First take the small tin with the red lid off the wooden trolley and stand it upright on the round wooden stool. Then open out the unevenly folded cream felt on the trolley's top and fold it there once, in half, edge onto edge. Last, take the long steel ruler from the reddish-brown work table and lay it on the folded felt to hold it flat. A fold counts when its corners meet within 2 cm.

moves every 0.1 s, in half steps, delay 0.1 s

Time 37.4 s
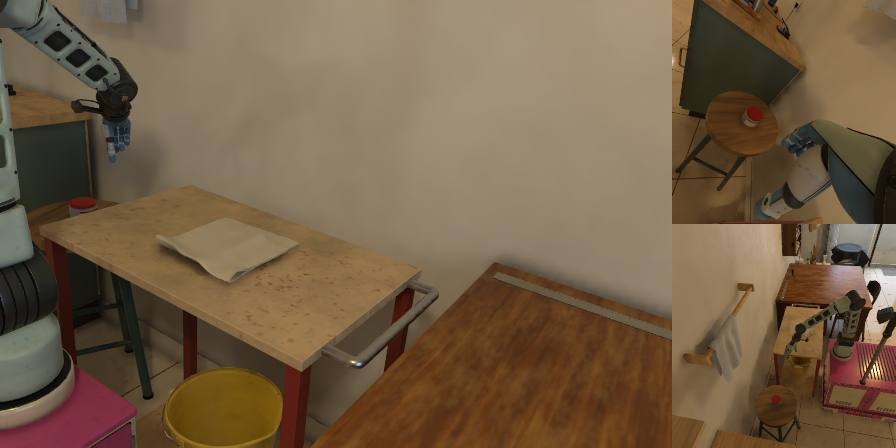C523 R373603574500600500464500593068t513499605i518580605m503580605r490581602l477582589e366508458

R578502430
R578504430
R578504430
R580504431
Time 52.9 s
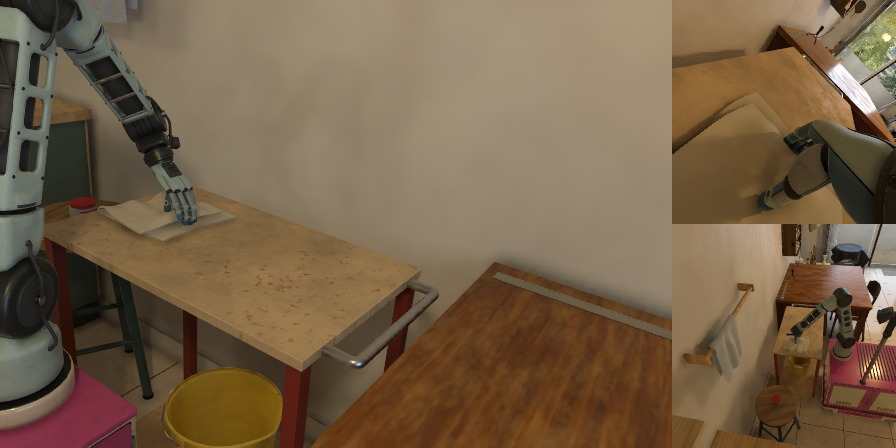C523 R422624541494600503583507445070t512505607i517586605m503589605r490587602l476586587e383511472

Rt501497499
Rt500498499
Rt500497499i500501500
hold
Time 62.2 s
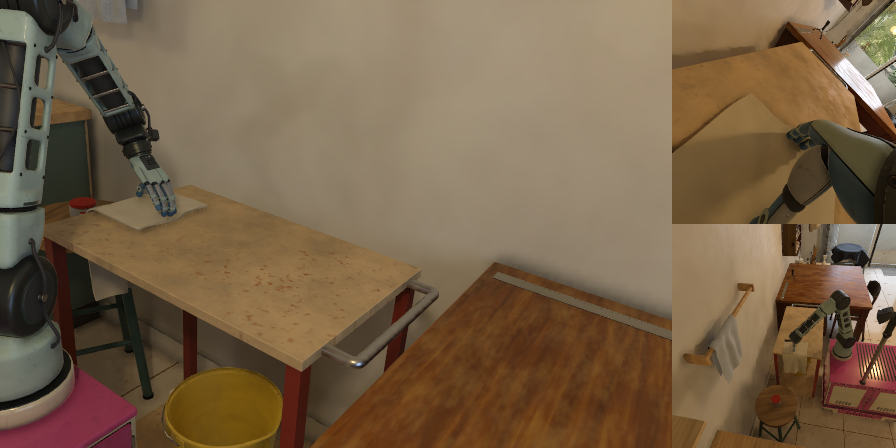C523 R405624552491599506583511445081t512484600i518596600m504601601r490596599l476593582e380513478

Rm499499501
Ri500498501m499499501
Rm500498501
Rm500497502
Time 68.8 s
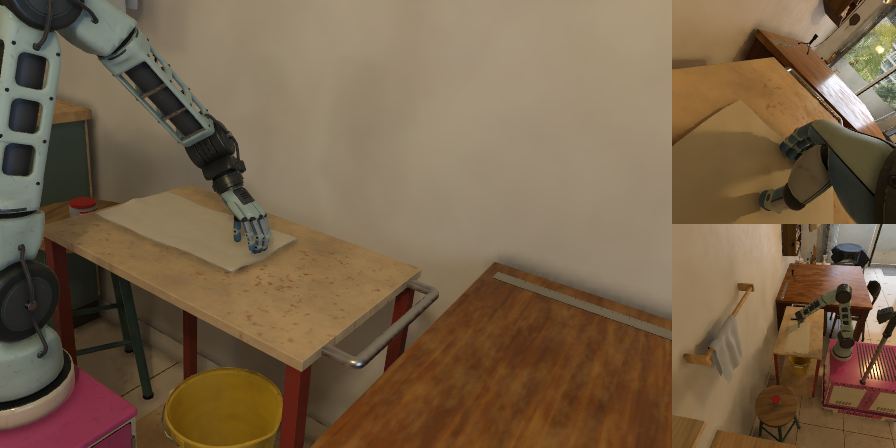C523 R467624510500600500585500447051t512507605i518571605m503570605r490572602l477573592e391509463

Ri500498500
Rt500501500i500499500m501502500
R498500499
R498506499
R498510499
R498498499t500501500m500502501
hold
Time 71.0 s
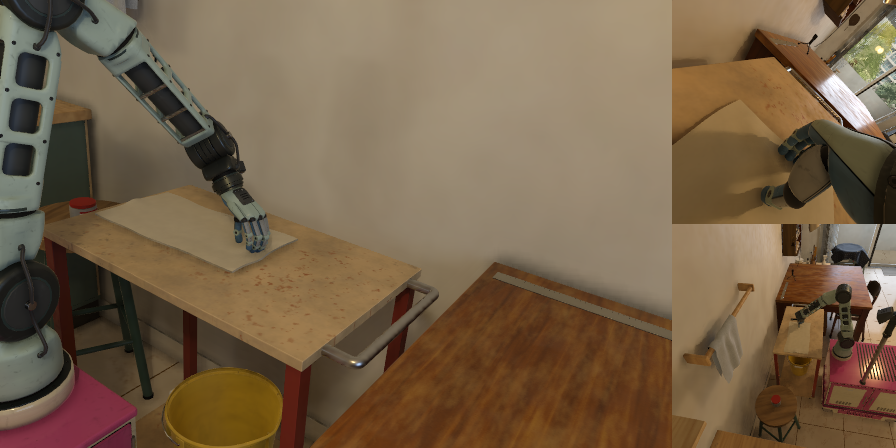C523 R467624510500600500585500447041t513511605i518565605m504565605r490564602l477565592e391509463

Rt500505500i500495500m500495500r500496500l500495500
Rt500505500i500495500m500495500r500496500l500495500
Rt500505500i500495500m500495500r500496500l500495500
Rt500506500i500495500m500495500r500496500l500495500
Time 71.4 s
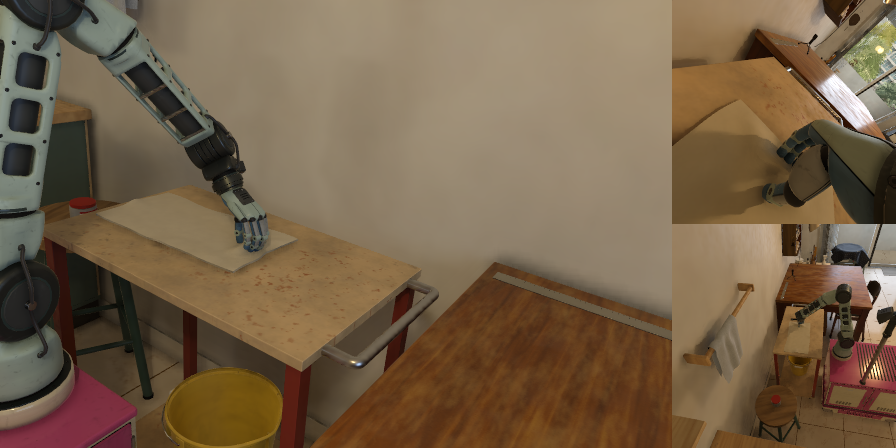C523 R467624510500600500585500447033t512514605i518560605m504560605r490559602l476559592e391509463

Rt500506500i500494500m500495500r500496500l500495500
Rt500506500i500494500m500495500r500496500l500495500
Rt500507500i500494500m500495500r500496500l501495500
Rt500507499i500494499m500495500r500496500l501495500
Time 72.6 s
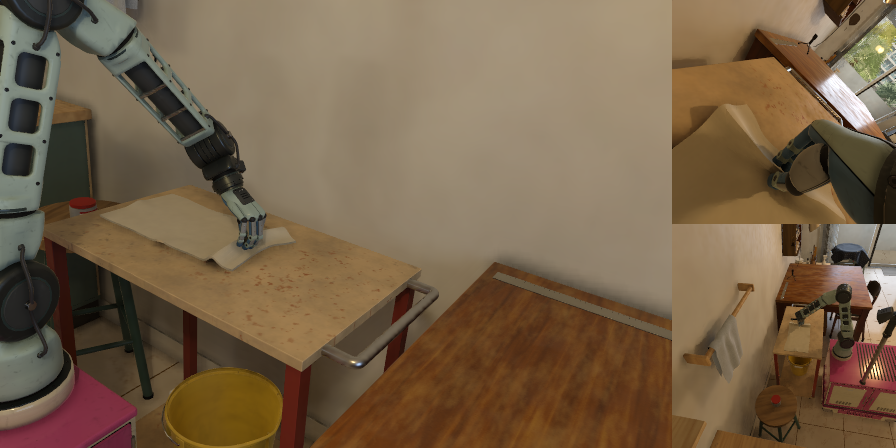C523 R467624510500600500585500447005t512527606i518544606m504544606r490545602l476541592e391509463

Rm500494500r500495500
Rt501510498i499496499m500498499r500495500
Rt502518495i499492497m500498498
R498502499t502525492i499488496m500497497
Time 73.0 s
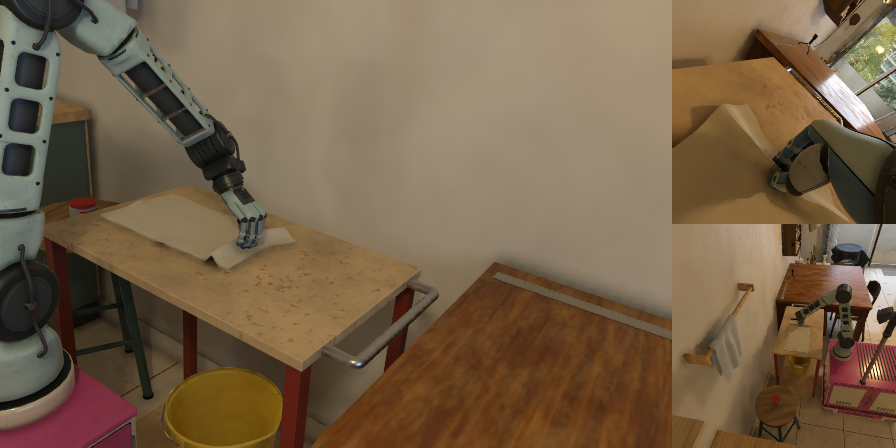C523 R467624510500600500585500447004t512526606i518544606m504542606r490539602l477540592e391509463

Rt503524491m500495497
Ri498488495
Rt502525491i497488495m500494497
hold
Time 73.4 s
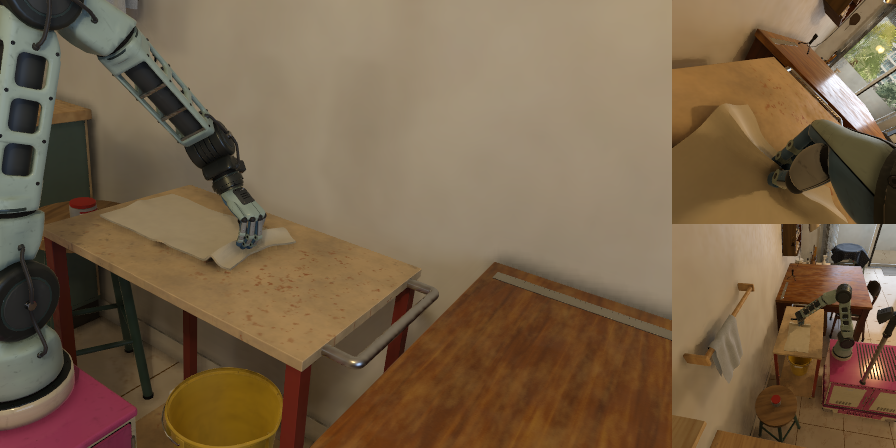C523 R467624510500600500585500447002t513528606i519543606m503543605r489539603l477540592e391509463

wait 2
R498486499
R496468502
R489452507
R480442512
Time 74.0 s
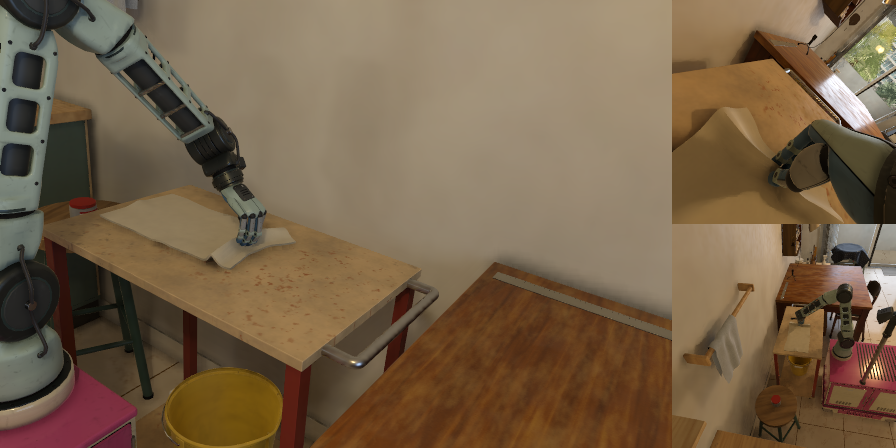C523 R467621510500600500585500447002t513529606i519544606m502543605r489539603l477540592e390509461

R471440515
R465438520
R454446526
R447456531
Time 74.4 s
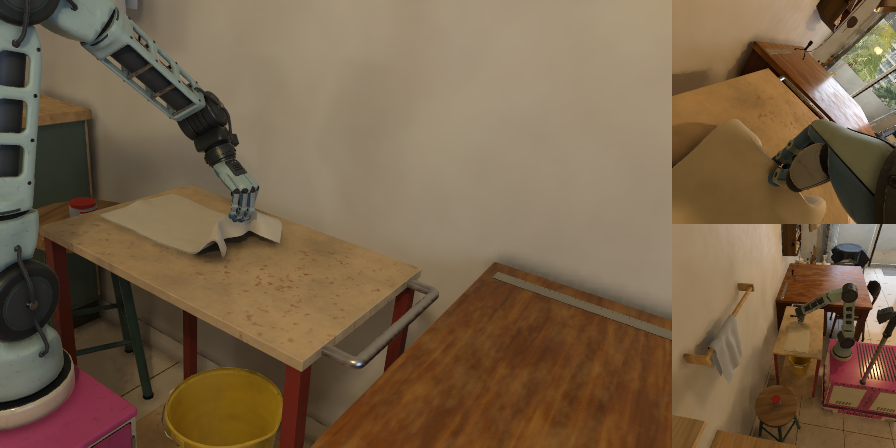C523 R461609514500600500585500447002t513529606i519544606m502543605r489539603l477540592e385507454

R442466534
R439474535
R433482538
R436490538
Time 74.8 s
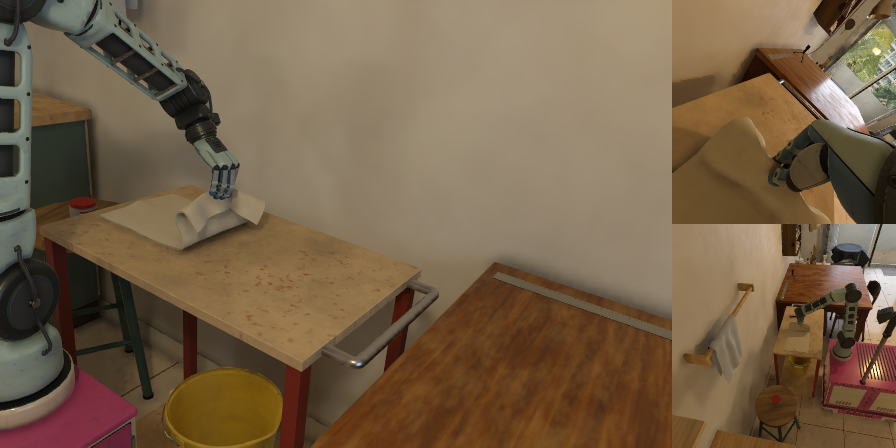C523 R449601521500600500585500447002t513529606i519544606m502543605r489539603l477540592e382507451

R435498539
R436506538500500500500
R439516535
R440526533
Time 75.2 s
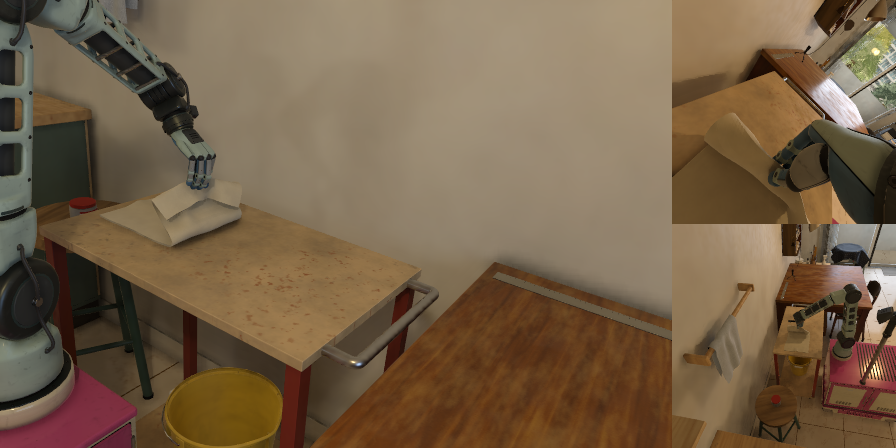C523 R436601530500600500585500447002t513529606i519544606m502543605r489539603l477540592e381507454

R443536533
R450542531
R457544526
R461540522
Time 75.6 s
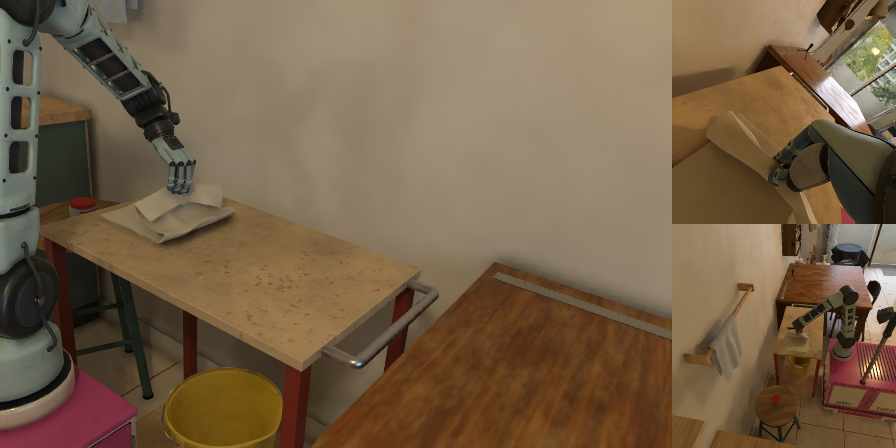C523 R424609538500600500585500447002t513529606i519544606m502543605r489539603l477540592e381508462

R466538518
R470536517
R467530517
R469520515
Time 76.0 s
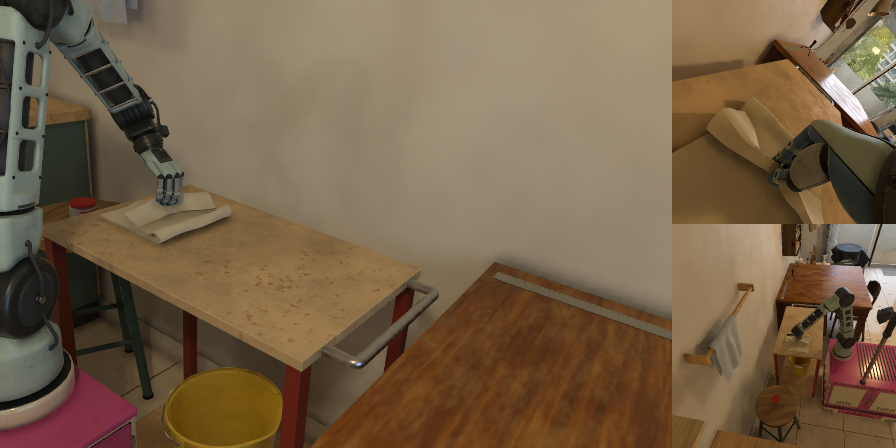C523 R417617542500600500585500447002t513529606i519544606m502543605r489539603l477540592e381510470

R471512515
R474506515
R485502508
hold
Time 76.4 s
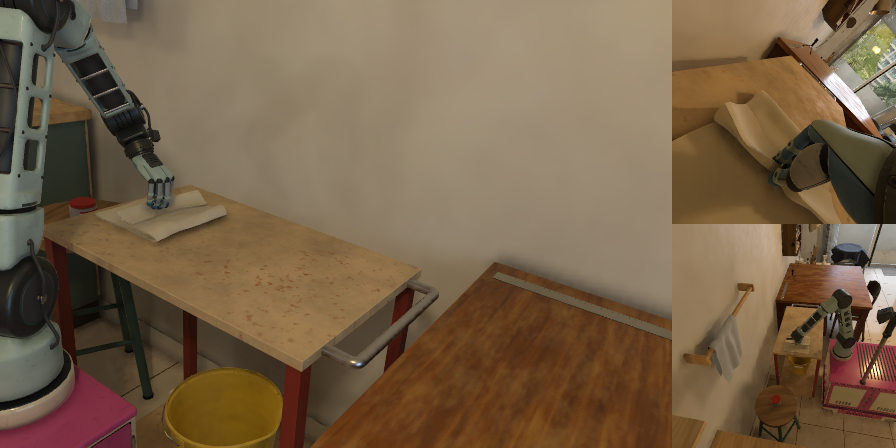C523 R410621546500600500585500447002t513529606i519544606m502543605r489539603l477540592e381512475

R498498499
hold
Rt502523491
Rt501517494i498493497m501498499r500503500l499504500
Rt500504497i499503499m501507499r500511500l499509501
Rt500495499i499511500m501512500r500513500l499515501
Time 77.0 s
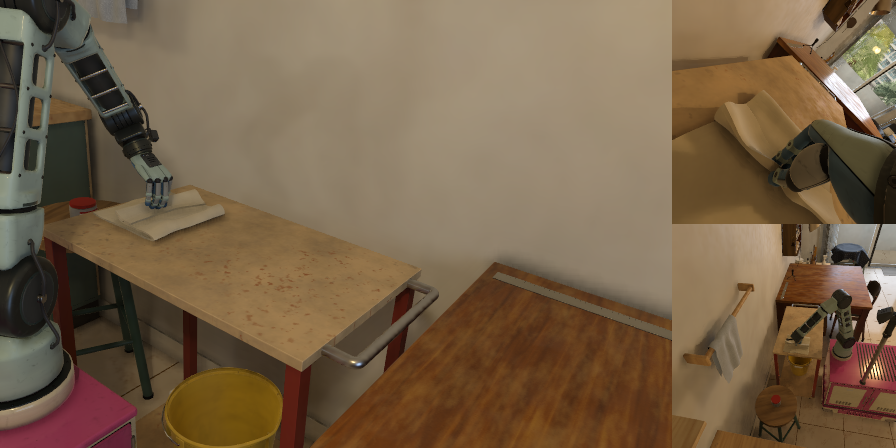C523 R410621546500600500585500447002t513529606i519544606m502543605r489540603l476541592e380512475

Rt500493499i499514500m501512500l501514500
Rt500492500i499511499r500508500
Rt500496500i499504499m500503500r500505500l501504499
Rt500499500
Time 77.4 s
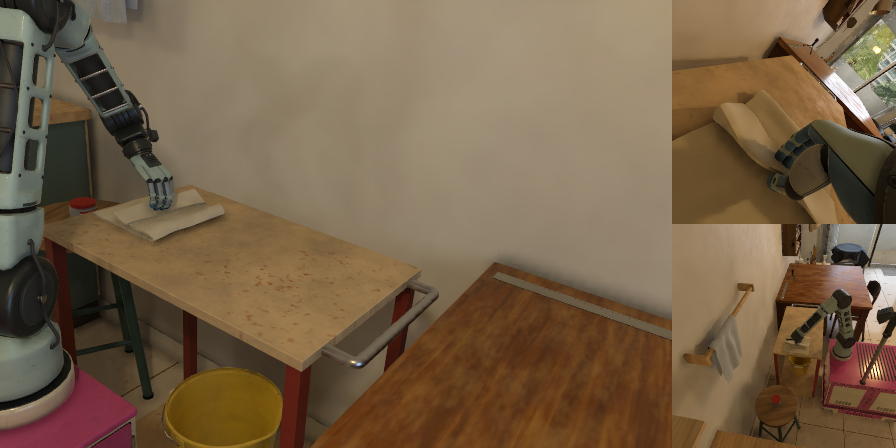C523 R410621546500600500585500447017t512525605i518555606m504554605r489552603l476555593e380512475

Rt500501500i500498500
hold
hold
R498482499
R501466498
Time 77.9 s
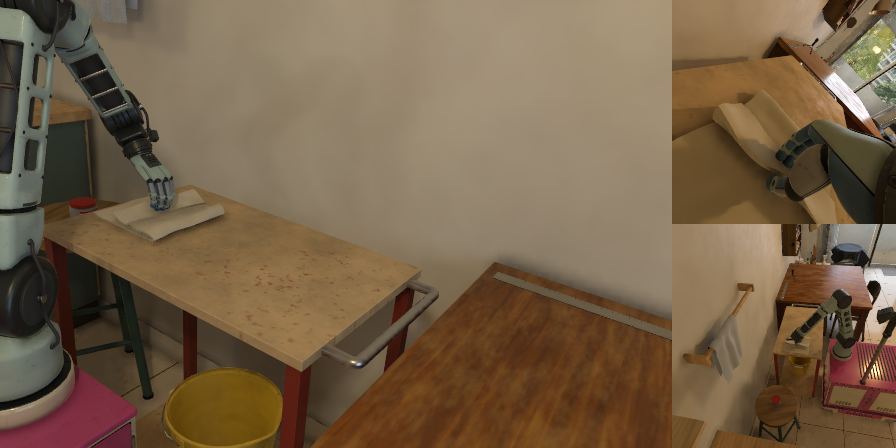C523 R410621546500600500585500447020t512523604i517556605m503556605r489556603l477558592e380512475

R509456492
R523456483
R535472475500502500500
R546490468500504500500
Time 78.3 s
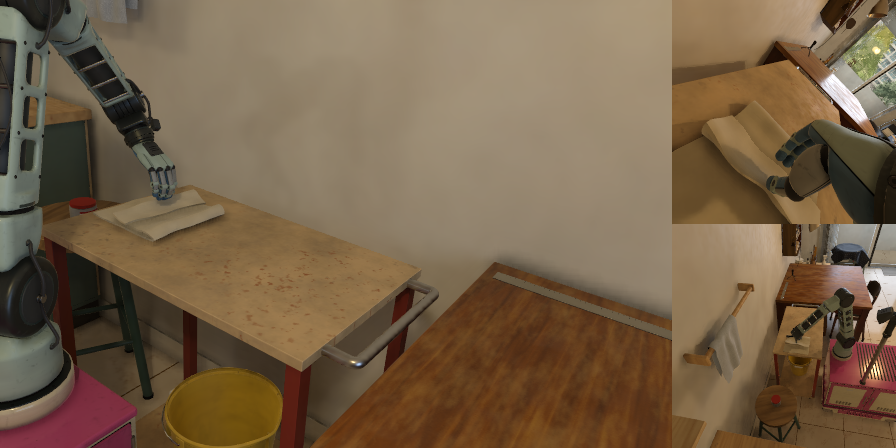C523 R412613545500600500585500447020t512523604i517555605m503556605r489556603l477558592e380510469

R551500465
R548500465500502500500
R540500471
R531500479501502498500
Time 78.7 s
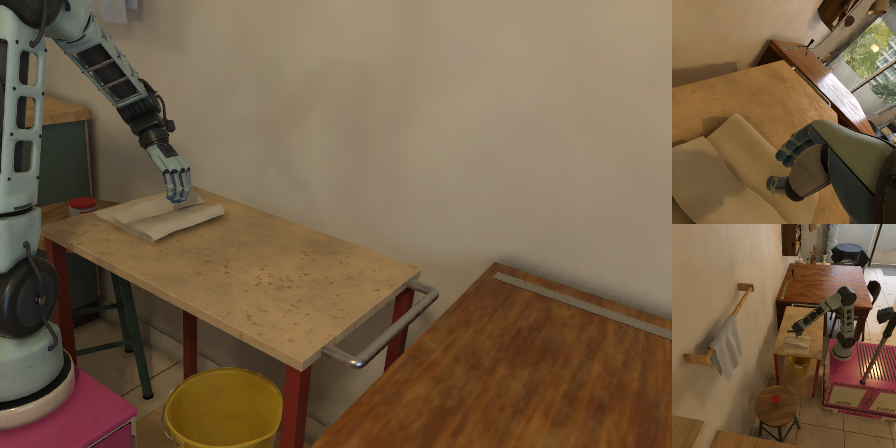C523 R421612539500600500584500445020t512523604i517555605m503556605r489556603l477558592e382509464

R516500487
hold
hold
hold
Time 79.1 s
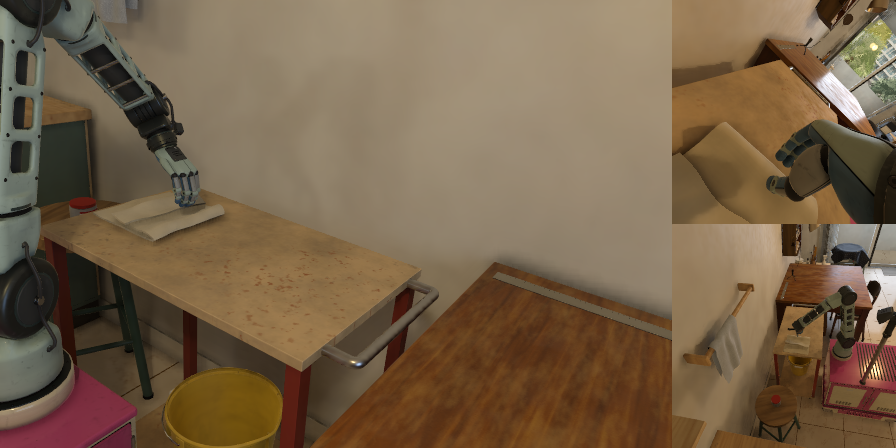C523 R427613535500600501583500444020t512523604i517555605m503556605r489556603l477558592e382509463

R497512500t500503499r500499500l500499500
R497526500t501509498i500497499m500498499
R499532502t500503500i500499500m500499500
R499530502t501507498i500497499m500498499
R496528502t500495501i500501501m500500501
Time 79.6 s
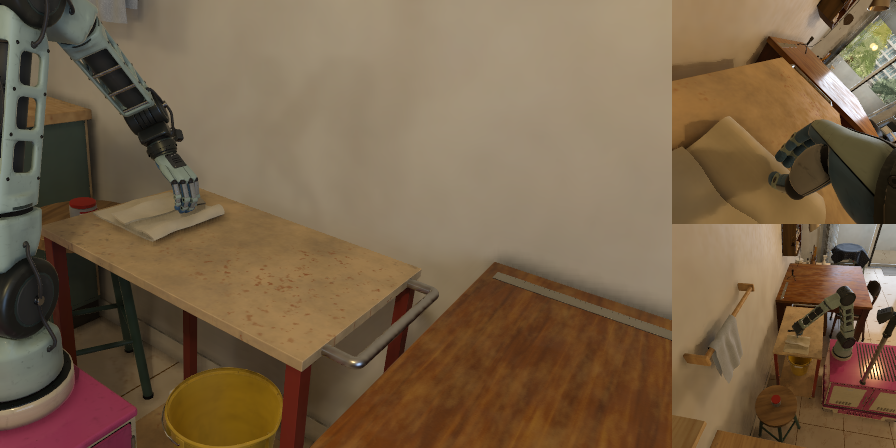C523 R427617535500600500583500444013t513529603i517554604m503555605r489555603l477557592e383509466

R494522500
R496512499
hold
hold
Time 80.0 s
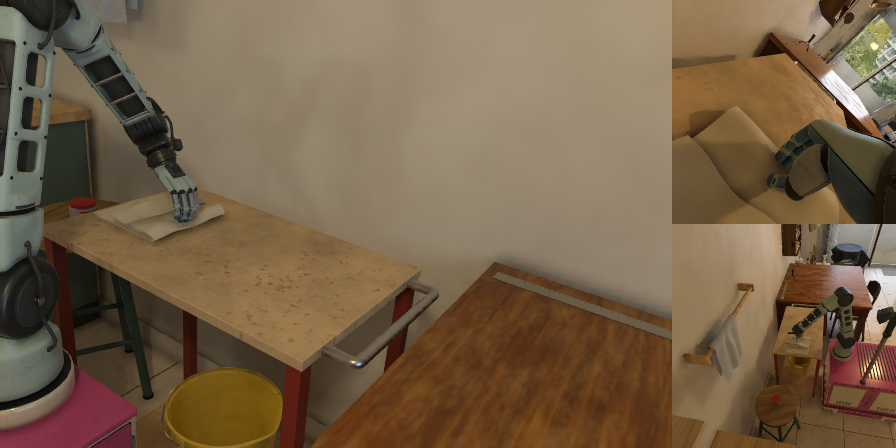C523 R426622536500600500583500444017t513525604i517555605m503555605r489555603l477557592e383510469

hold
R498504499
R498508499
R500510500
R498498499
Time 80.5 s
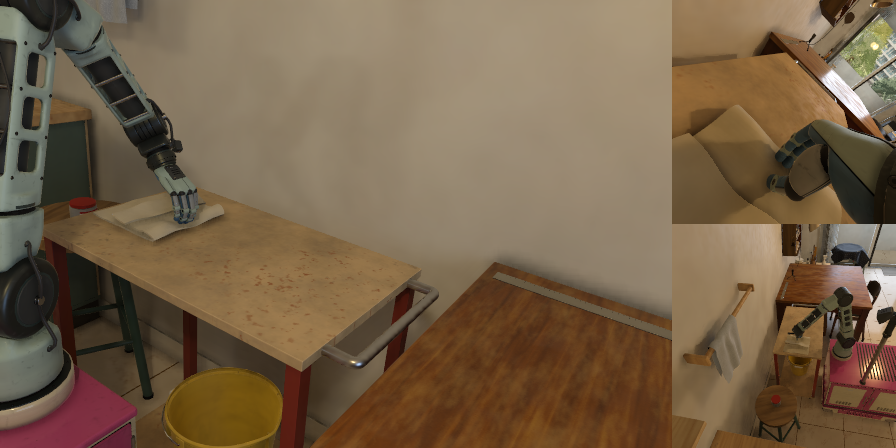C523 R426623536500600500583500444018t513524604i517555605m503555605r489555603l477557592e383510470

hold
Ri501500500
hold
Rt499499501
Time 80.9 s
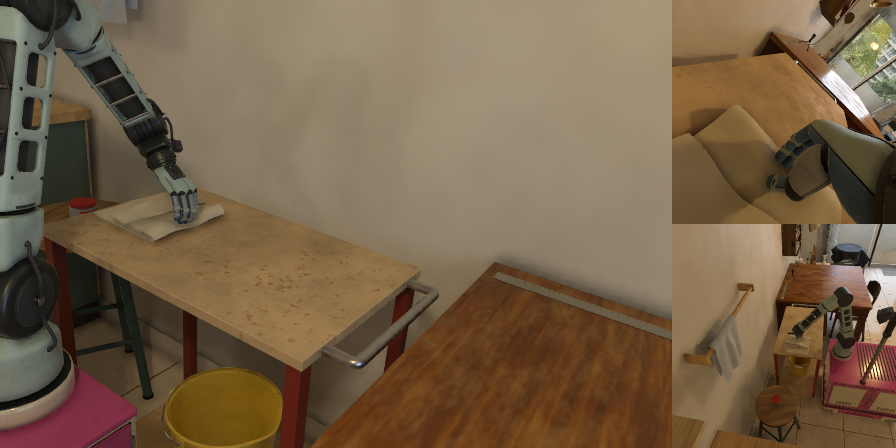C523 R426623536500600500583500444018t513524604i517555605m503555605r489555603l477557592e383510470

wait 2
Rm500500499
R500502500
Rt499499500
Ri499501500
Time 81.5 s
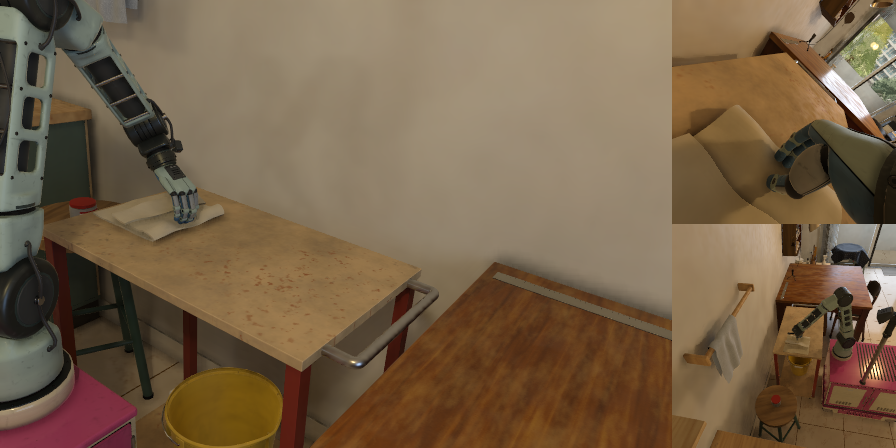C523 R426623536500600500583500444017t513525605i518554605m504555605r489555603l477557592e383510470

Rm500500501
hold
Rt500498500
hold
R496500499
R489502504
R480502512t500498500
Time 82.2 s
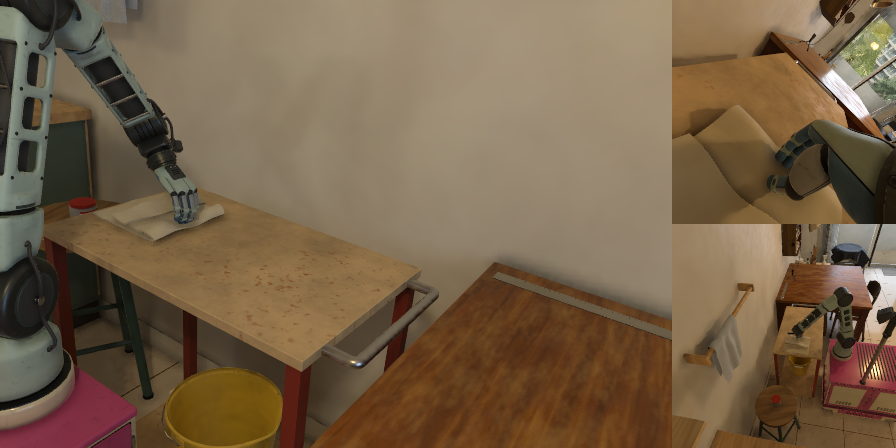C523 R426623536500600500583500444018t512524604i517555605m503555605r489555603l477557592e383510470

R469502518i501500500
R461502524
R455502528i501499500m499499500
R453502528
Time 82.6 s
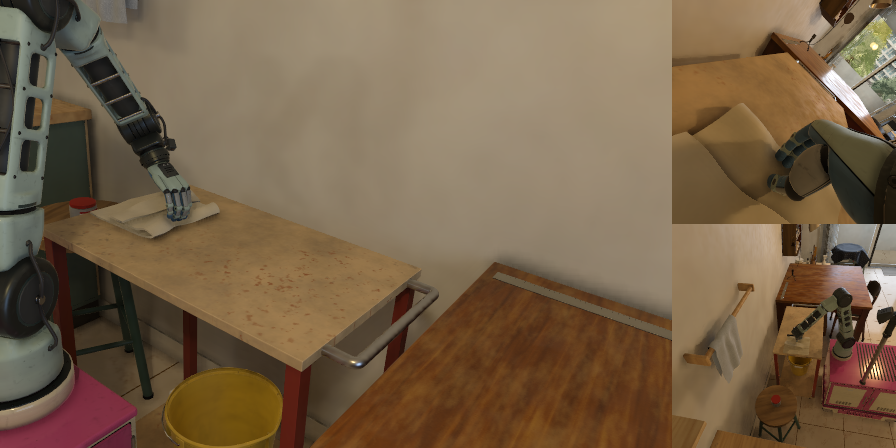C523 R420623540500600500583500444018t512525604i518555605m503555605r489555603l477557592e383511472

R453502528499500502500
R453502528t500497500i500499500
R451502529t501496501
R451502529
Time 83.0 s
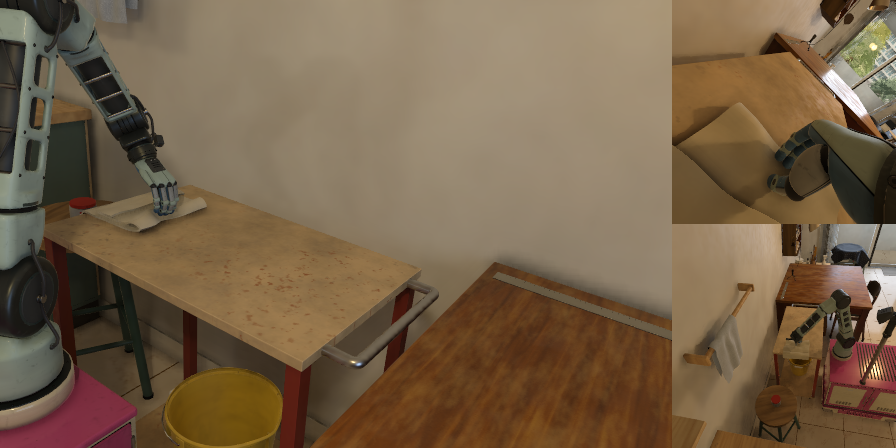C523 R411623546500600500583500444017t512525604i518555605m503554605r489555603l477557592e381512477

R453502528m501500500
R453504528t500497501
R457502526
R459502523i499499500
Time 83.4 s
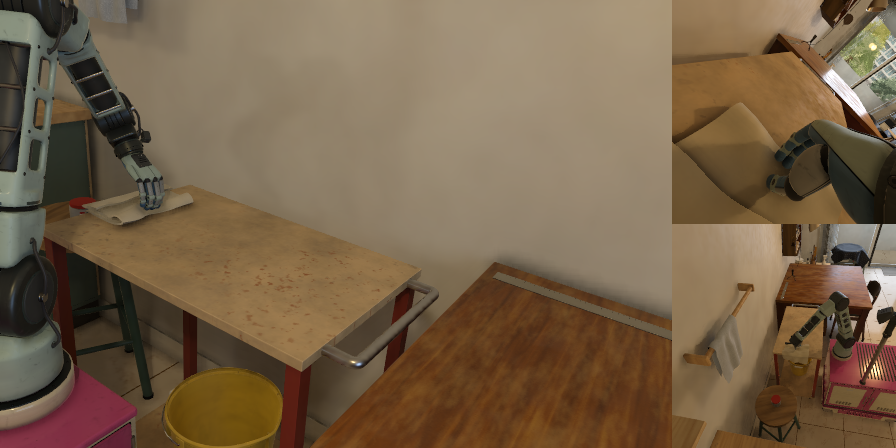C523 R401624552500600500583500444017t513524604i518555605m503554605r489555603l477557592e379514482

R468504520m500500501
R474502515
R485502508m500500501
R493504502
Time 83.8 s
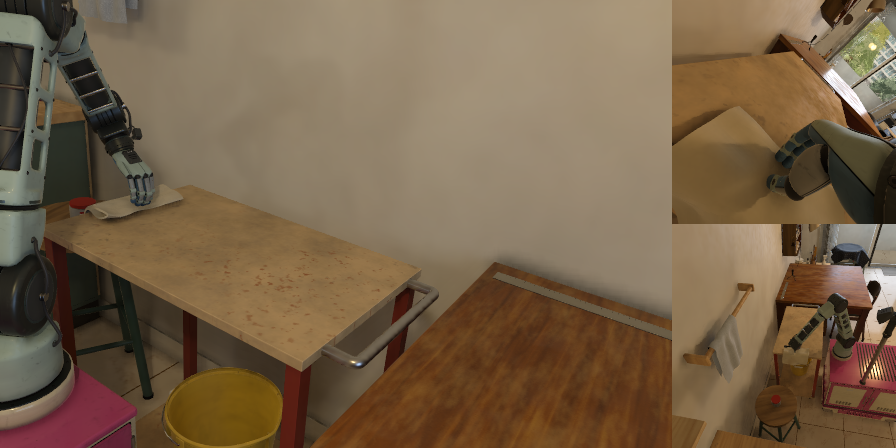C523 R396623556500600500583500444018t513524604i517554605m504555605r489555603l477557592e377515485

hold
Rt500496501m500501500
Ri501500500
hold
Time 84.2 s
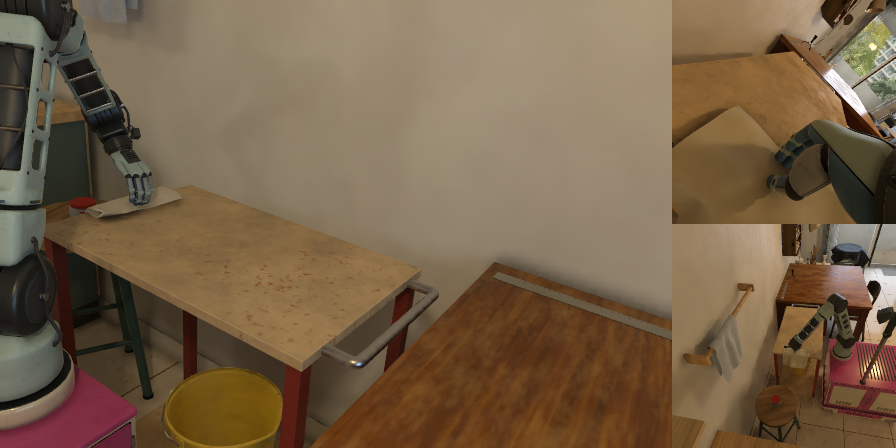C523 R395623557500600500583500444018t513524604i517554605m504554606r489555603l477557592e377516486

hold
hold
hold
hold
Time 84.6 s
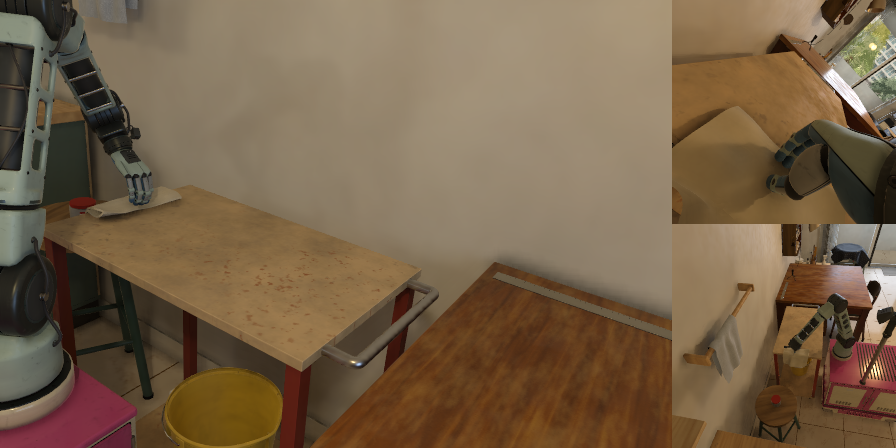C523 R394623557500600500583500444018t513524605i518554605m504555605r489555603l477557592e377516486

hold
hold
Rt499496501
hold
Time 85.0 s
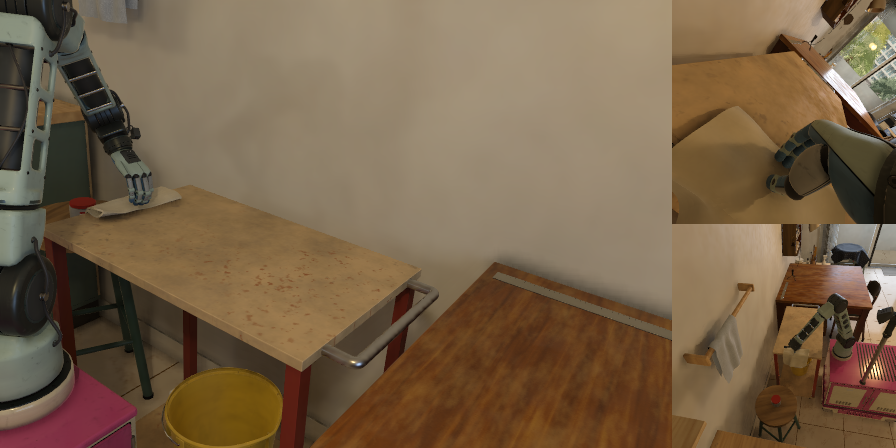C523 R394623557500600500583500444018t513524605i518554605m504555605r489555603l477557592e377516486

hold
Rt499496500m499501501
R500502497
R509502492
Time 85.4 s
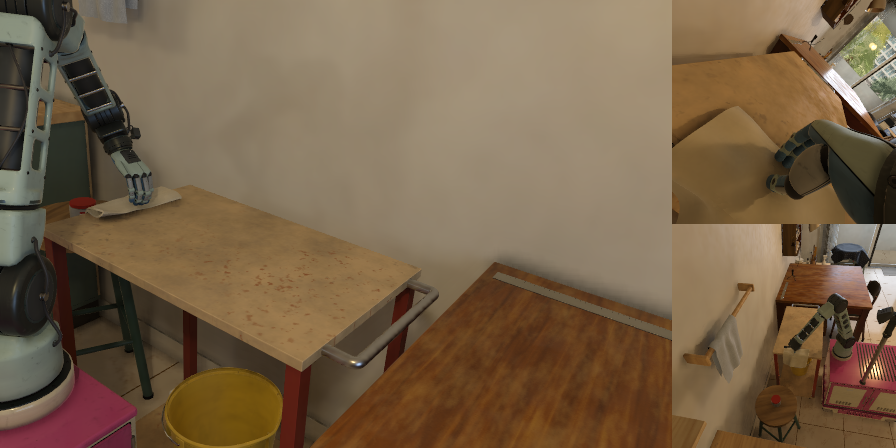C523 R394623557500600500583500444018t513524605i518554605m503555605r489555603l477557592e377516486

R520502483i500501500
R532502475
R542502470t499500500m500503501
R552502463t500504500i500503501
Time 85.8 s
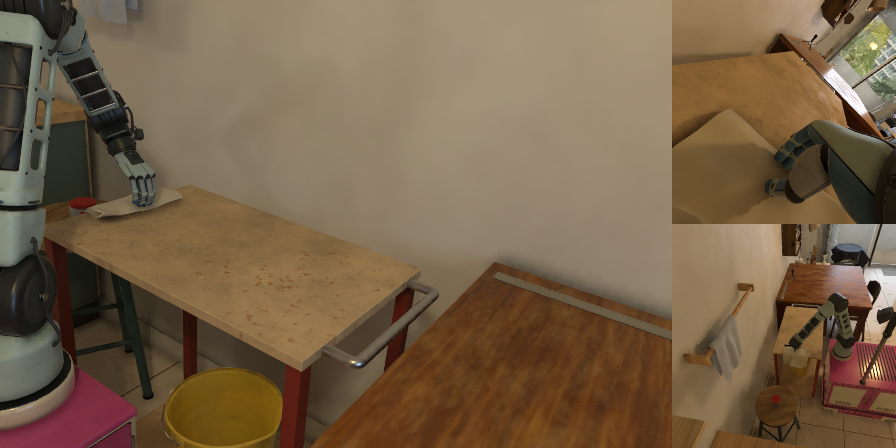C523 R398623554499600500583500444022t512518605i518553605m503553605r489555603l477557592e378515483

R558502460t500505500
R559502458t501506500i500503501m501503501
R559500458t501506499i500503500
R561502460t501507498i500504500
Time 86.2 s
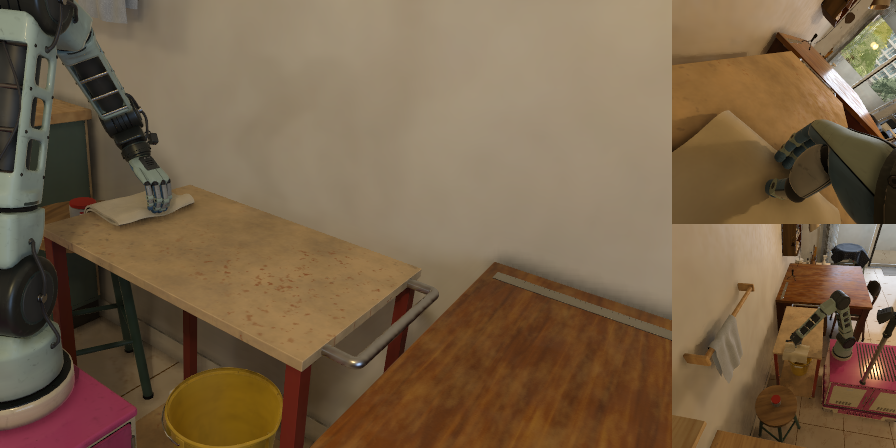C523 R408623548499600500583501444022t511519605i518554605m503554605r489555603l477557592e380513477

R559502458t501506498m500502500
R559500458t501506499
R559502458
R558500460t501506499i500498500m500498500r500496500l500495500
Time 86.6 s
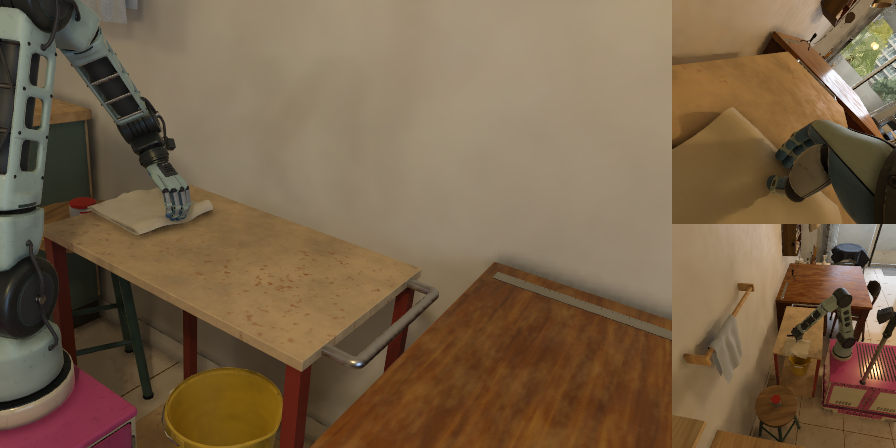C523 R422624538499600500583500444019t512524604i518556605m504555605r489555603l477557592e383511472

R559502458t501512497i500494499m500496499
R559502458t502517495i500491498m500494499r500496500
R559500458t501513496i500494498m500496499r500497500l500498500
R558500460t501505499i500498500r500497500l500498500
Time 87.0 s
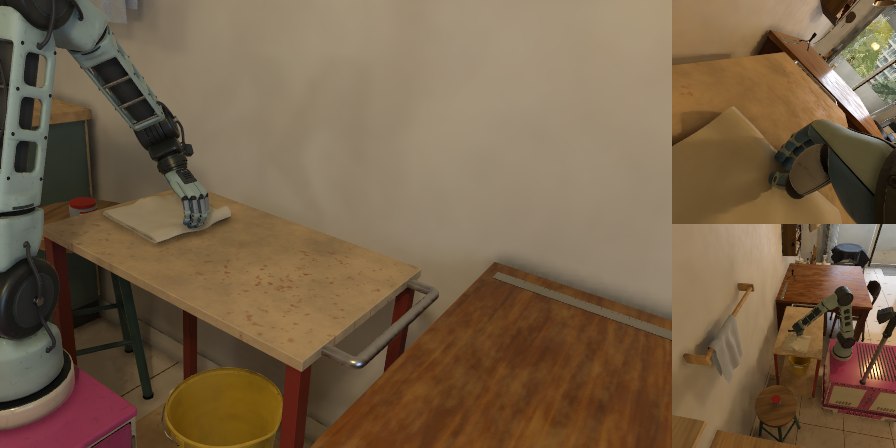C523 R434624530499600500583500444007t513532603i518551604m504551604r489551603l476552592e385510468

R558500460t500497501i500502501m500500501r500497500l500497500
R556500459t500495502
R555500460t499494502i500503501r500498500
R555502463l501499500
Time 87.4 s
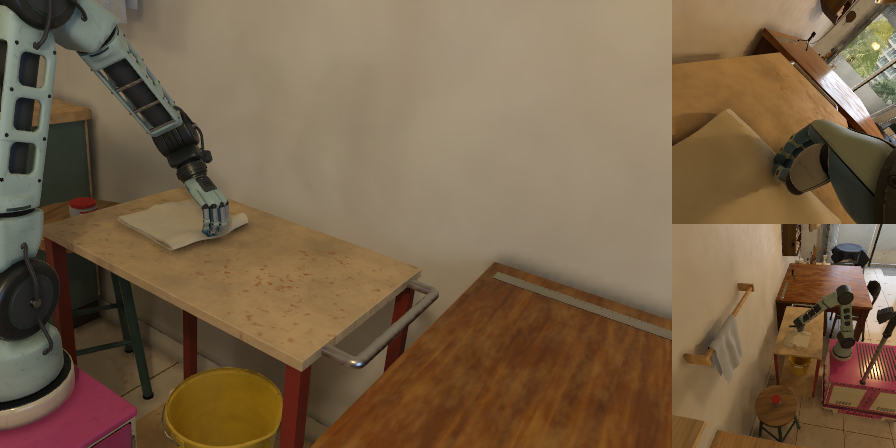C523 R447624522499600500583500444000t514536602i518548603m504548604r489548603l476549592e387509464

R555502463t499496502
R550500463t500498501i500502501l500499500
R540502471
R532502478r500499500l500499500
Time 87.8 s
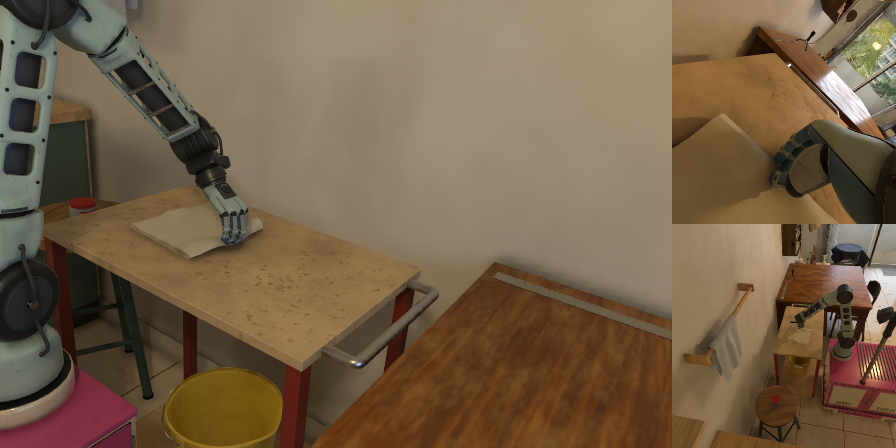C523 R458624514499600500583501444009t512528604i518551604m504549605r489547603l477548592e389509463

R521502484t501496500i500503501m500505501r500508500l500506500
R512502489t501496500
Ri500502500
Rm500502500l500505500
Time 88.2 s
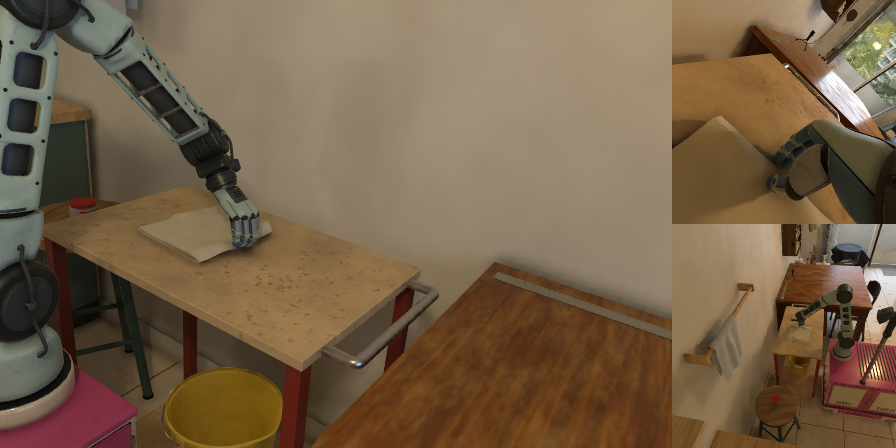C523 R463624511499600500583501444018t512523605i518554606m504553605r489552603l477552592e390509462

hold
R497498500
R497484500t501501500
R492468506t501502500
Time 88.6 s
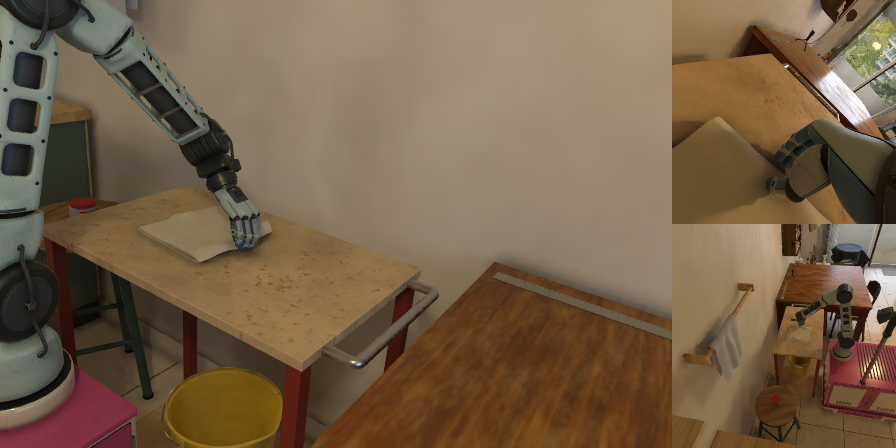C523 R464624510499600500583501444020t513522605i518554605m504555605r489554603l477557592e390509462

R475458526
R458458546t500501500
R445466561
R439476569
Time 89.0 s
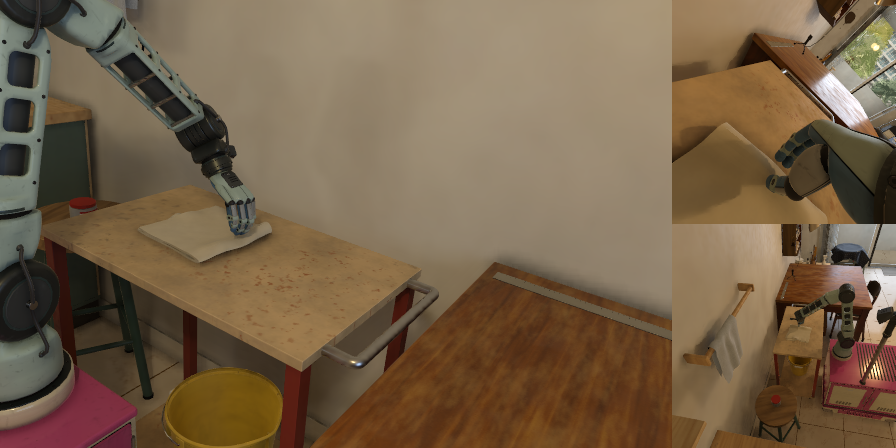C523 R459616516500600500583500444018t513524605i518554605m504555605r489555603l477557592e387508459

R440482567
R447484560
R458488546
R473490529
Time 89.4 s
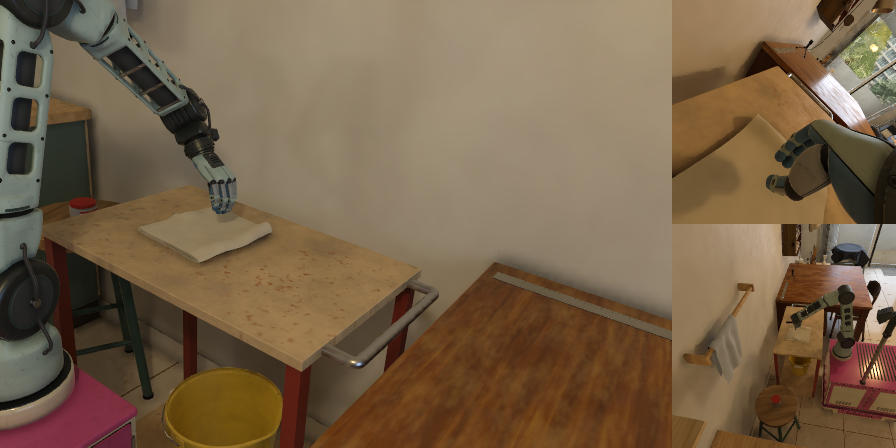C523 R447612530500600500583500444018t513524605i518554605m504555605r489555603l477557592e386509464

R485494514
hold
hold
R496500499
